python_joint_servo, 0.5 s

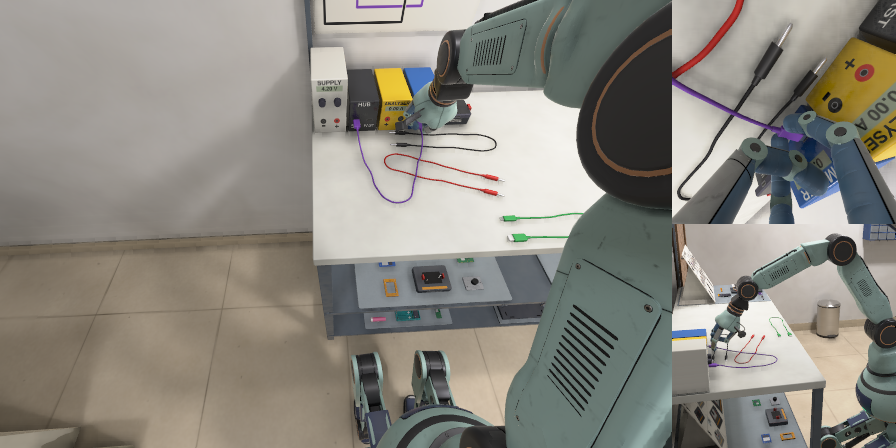R joints 3 14 90 -3 33 0, 626 -45 30, 49 -7 -87, 87 0 49, 18, tips 0 28 100, 12 1 144, -11 1 144. Torso joints 79. Base. Camera 74 205 451, 55 -4 -84, -7 -100 0
arm.servo_j([0.059, 0.251, 1.575, -0.050, 0.569, -0.002])
arm.gripper.move(0.018)
arm.move_thumb(0.000, 0.028, 0.100)
arm.move_index(0.012, 0.001, 0.144)
arm.move_middle(-0.011, 0.001, 0.144)
torso.move(0.079)
base.move(0.000, 0.000, 0.000)

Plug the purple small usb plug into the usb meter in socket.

arm.servo_j([0.059, 0.239, 1.599, -0.047, 0.514, -0.010])
arm.gripper.move(0.003)
arm.move_index(-0.002, 0.001, 0.138)
arm.move_middle(0.003, 0.001, 0.138)
